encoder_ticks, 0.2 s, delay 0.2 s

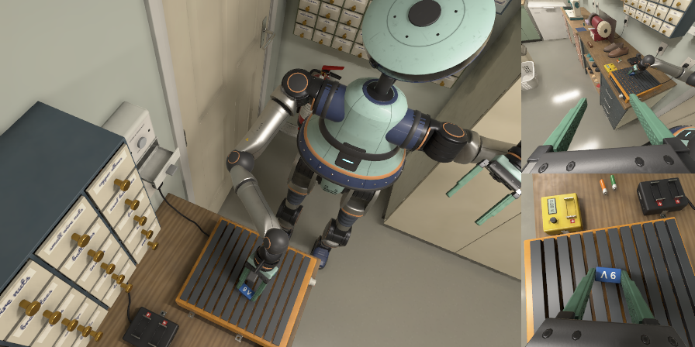R joints 63 18 -62 75 -144 87 62, 611 -134 986, 44 -12 -89, -27 -96 -1, 47. L joints 103 103 -41 135 -56 79 27, 296 282 1343, 71 -40 -58, -39 -91 16, 80. Torso joints 447. Camera 865 -78 2079, -50 -14 -85, -40 92 8
2765,2250,1339,2896,412,3035,2755,47,3221,3225,1576,3581,1406,2944,2350,80,447

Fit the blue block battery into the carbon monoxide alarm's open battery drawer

2765,2250,1339,2897,412,3036,2756,35,3220,3225,1576,3581,1406,2944,2350,80,447
